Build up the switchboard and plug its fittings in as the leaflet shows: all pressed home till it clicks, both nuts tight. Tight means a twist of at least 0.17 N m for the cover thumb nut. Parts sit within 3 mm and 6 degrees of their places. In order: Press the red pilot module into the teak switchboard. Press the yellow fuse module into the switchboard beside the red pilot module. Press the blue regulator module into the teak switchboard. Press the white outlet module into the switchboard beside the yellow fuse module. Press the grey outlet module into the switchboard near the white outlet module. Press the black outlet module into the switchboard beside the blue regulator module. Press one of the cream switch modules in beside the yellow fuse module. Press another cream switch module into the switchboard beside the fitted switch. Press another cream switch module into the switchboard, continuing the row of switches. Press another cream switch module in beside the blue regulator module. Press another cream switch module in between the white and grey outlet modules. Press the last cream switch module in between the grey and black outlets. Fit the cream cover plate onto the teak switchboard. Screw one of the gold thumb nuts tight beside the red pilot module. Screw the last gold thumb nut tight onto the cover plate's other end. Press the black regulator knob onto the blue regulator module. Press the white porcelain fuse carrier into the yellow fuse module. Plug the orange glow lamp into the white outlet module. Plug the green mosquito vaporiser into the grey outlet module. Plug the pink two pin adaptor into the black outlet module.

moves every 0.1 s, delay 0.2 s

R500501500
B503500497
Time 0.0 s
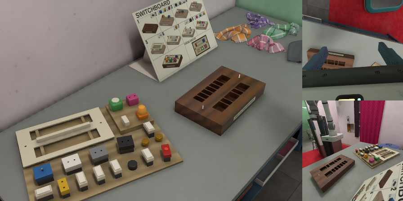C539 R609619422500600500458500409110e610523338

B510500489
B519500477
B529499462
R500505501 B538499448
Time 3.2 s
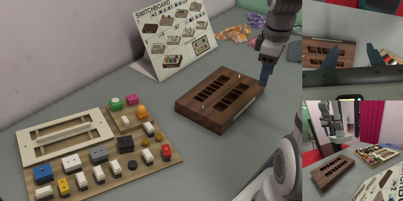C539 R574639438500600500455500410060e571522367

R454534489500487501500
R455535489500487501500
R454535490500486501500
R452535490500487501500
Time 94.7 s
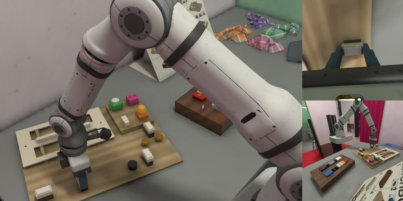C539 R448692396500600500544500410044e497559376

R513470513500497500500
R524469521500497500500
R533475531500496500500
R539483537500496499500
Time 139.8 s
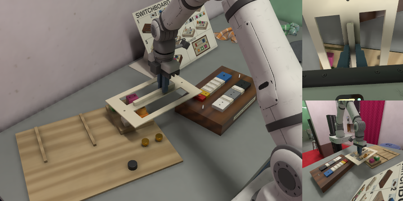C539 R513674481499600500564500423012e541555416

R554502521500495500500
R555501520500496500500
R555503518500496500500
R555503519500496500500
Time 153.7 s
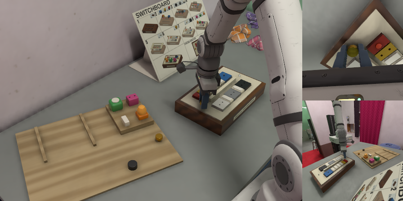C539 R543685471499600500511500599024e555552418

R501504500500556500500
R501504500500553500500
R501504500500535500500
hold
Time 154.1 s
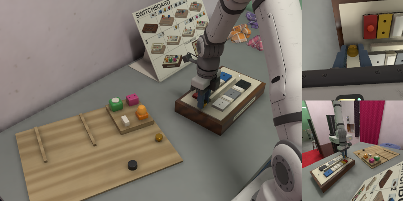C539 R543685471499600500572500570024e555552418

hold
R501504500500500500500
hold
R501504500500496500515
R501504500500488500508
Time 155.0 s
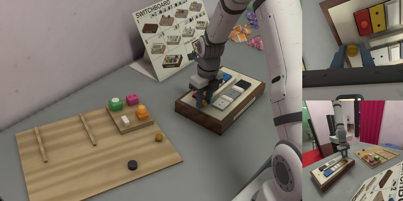C539 R543685471499600500570500571032e555552418

R500504499500442500500
R500504500500442500500
R500504500500442500500
R500503500500442500500
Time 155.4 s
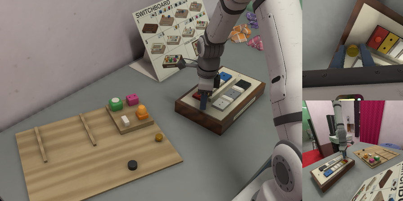C539 R543685471499600500497500600032e555552418

R500503500500442500500
R500503500500442500500
R500504499500442500500
R500504499500443500500
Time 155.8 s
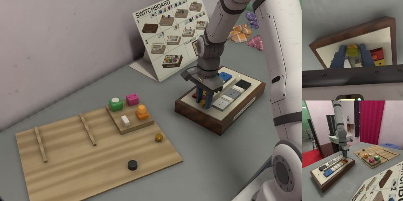C539 R543685471500600500426500567032e555552418

R500504499500443500500
R501504500500442500500
R501504500500442500500
R501503500500442500500
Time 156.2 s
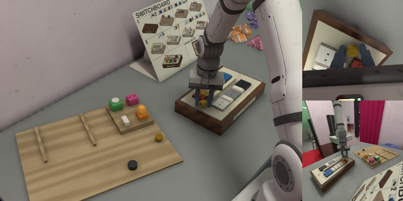C539 R543685470500600500400500503032e555552418

R500503500500442500500
R500503500500442500500
R500504500500443500500
R500504500500443500500
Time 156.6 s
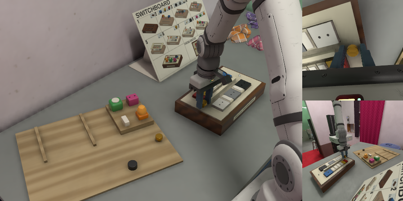C539 R543684471500600500429500430032e555552418

R500504499500442500500
R500503500500442500500
R500503500500442500500
R500503500501442500500
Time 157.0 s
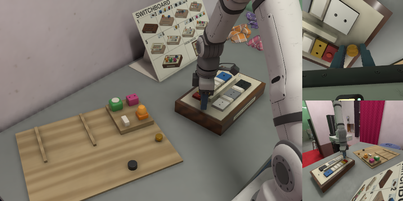C539 R543685471500600500501500400032e555552418

R500504499501442500500
R500504499500443500500
R499504500500443500500
R499503501500442500500
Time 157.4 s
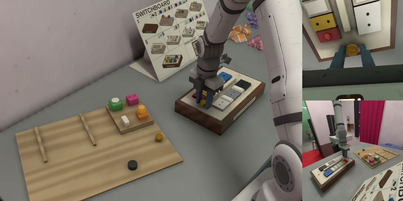C539 R543684470500600500580500439032e555551417

R500503500500466500479
R500503500500508500500
R500504500500541500500
R500504500500554500500
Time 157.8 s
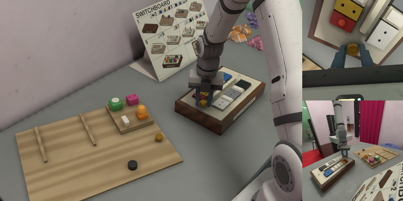C539 R543684471500600500599500484025e555551417

R500504500500556500500
R500504500500555500500
R500504500500555500500
R501504500500555500500
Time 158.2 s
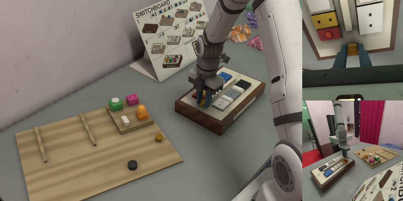C539 R543684471500600500563500422024e555551417

R501504499500556500500
R501505499500556500500
R501505499500555500500
R501505499500555500500
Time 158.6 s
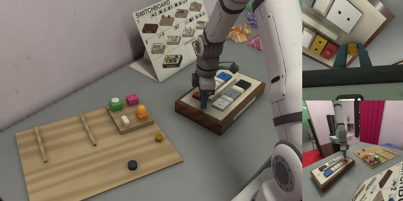C539 R543684471500600500481500402024e555551417

R501505498500555500500
R501505498500556500500
R501505498500556500500
R500505498499555500500
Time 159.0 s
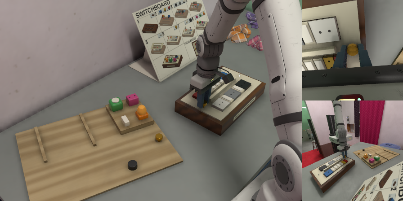C539 R543684471500600500418500443024e555551417

R500505498499555500500
R500504498499555500500
R499504498499556500500
R499504498499556500500
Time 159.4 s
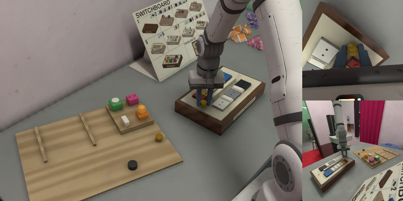C539 R543684471500600500401500516024e555552418

R499504498500555500500
R498504498500555500500
R498504498500555501500
R498504498500555501500
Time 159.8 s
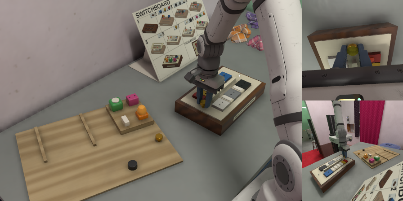C539 R543684471500600500441500580024e555551417

R498504498500555501500
R498504499500556501500
R498504499500556501500
R498504499500555501500
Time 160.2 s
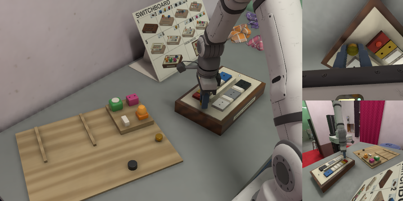C539 R543684471500600500514500599024e555551417

R498504499500555500500
R498504500500555500500
R498504500500544500500
R499504500500524500500
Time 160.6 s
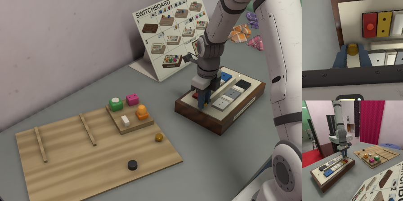C539 R543684471500600500579500562024e555551417

hold
hold
hold
R499504500501492500514
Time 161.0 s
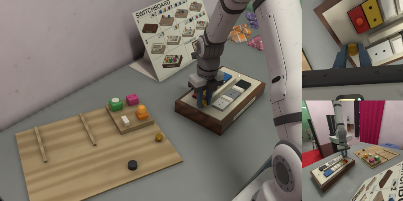C539 R543684471500600500590500544024e555551417

R499504500501482500508
R499504500500465500500
R500503500500451500500
R500503500500443500500
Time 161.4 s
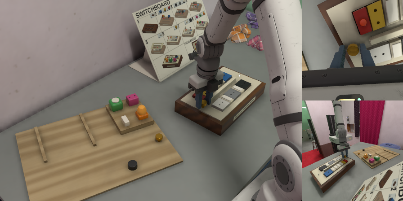C539 R543684471500600501582500557032e555551417

R500503499500442500500
R500504500500442500500
R500504500499442500500
R500504500499442500500
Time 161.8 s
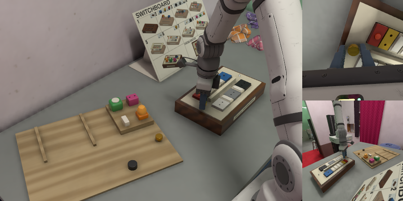C539 R543684470500600500508500600032e555551417

R500504500500442500500
R500504500500442500500
R501504500500442500500
R500504500500442500500
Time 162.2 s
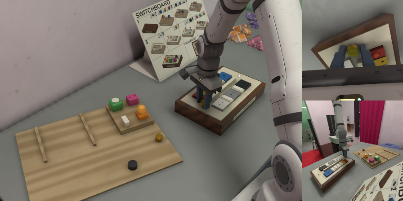C539 R543684470500600500441500581032e555551417

R500504500500442500500
R500504500500442500500
R500504500500442500500
R500504499500442500500
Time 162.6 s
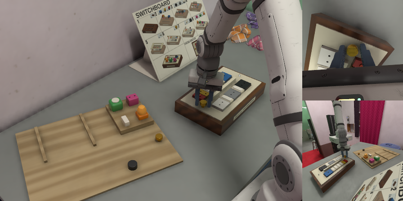C539 R543684470500600500400500503032e555552417

R500504499500442500500
R500503500500442500500
R501503500500442500500
R501504500500442499500
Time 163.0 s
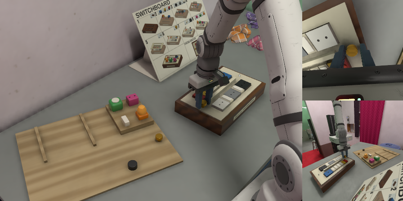C539 R543684470500600500429500429032e555552417

R500504500500442499500
R500504500500442500500
R500504500500442500500
R500504499500442500500
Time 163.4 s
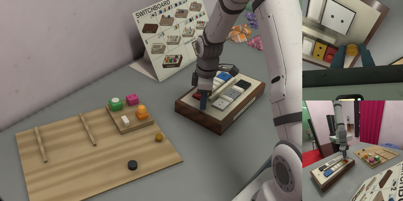C539 R543684471501600500492500400032e554552417

R499503500500442500500
R500503500500442500500
R501504500500442500500
R501504500500442500500
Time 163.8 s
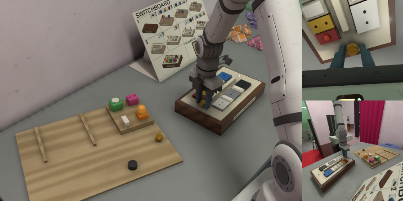C539 R543684471500600500574500433032e555551417

R500504500500450500479
R500503500500486500500
R500504500500526500500
R500504500500550500500
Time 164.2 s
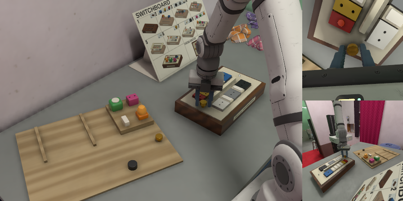C539 R543684471500600500599500489032e555551417

R500504501500556500500
R500504500500556500500
R501504500500555500500
R501504500500555500500
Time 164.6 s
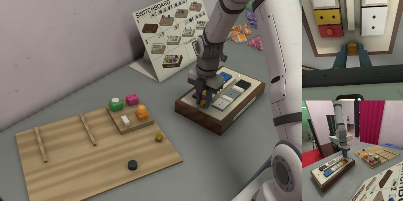C539 R543684471500600500564500423024e555551417

R501504500500556500500
R501504500500556500500
R501504499500555500500
R501503499500555500500
